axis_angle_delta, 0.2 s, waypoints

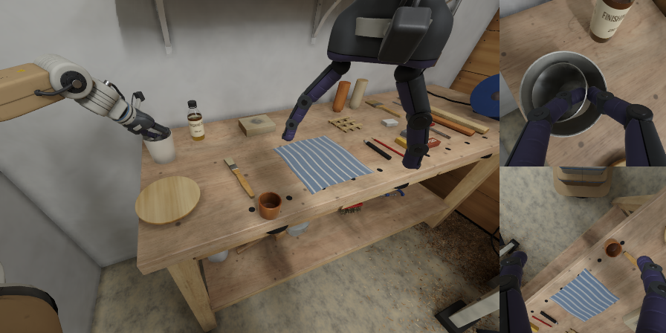R 347 14 319, 0 0 -100, 0 100 0, 126, tips 0 -74 146, 0 74 147. L 521 555 97, 61 3 -79, 26 -95 16, 0, tips 0 12 145, 0 -3 146. Camera 100 38 460, 70 31 -64, 41 -91 0

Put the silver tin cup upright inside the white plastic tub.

right position: 0.0 0.0 0.0; rotation: 0.71 -0.71 0.01 0.1
left position: -0.2 0.3 -0.2; rotation: 0.72 0.68 -0.10 0.4; thumb: 0.0 0.0 0.0; index: 0.0 0.2 -0.1
